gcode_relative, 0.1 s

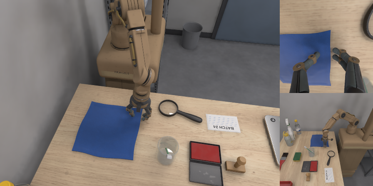R 384 128 26, 1 -7 -100, 0 100 -7, 30, tips 0 -23 122, 10 21 123, -10 21 123. Camera 823 202 695, -64 -10 -76, -16 99 0

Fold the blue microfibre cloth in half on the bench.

G91 G1 X0.3 Y0.0 Z-2.8 A0.0 B0.0 C0.0 S30.3
